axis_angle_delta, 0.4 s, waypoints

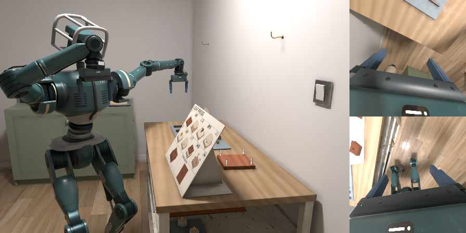R 398 -125 334, 0 0 -100, 0 -100 0, 110. L -65 800 227, 0 0 -100, -41 -91 0, 110. Base. Camera 1359 -651 516, -69 68 -23, 70 71 0

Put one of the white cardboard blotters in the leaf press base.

right position: -0.1 0.0 0.0
left position: -0.1 0.0 0.0; rotation: 0.25 -0.80 -0.55 0.2
base: 8.1 -1.4 -9.7
